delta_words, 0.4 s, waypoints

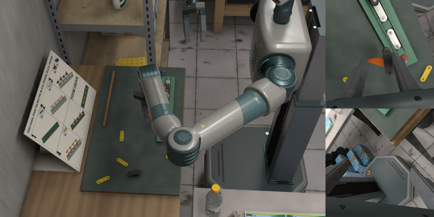R 110 1390 1482, 5 73 -68, -48 61 63, 128. L -84 1405 1044, 0 100 0, 91 0 -42, 47. Base. Camera 1496, -2 79 61, 100 3 0

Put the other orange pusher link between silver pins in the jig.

R right 0 L right 25 away 33 ccw 19 close 8 B500500500
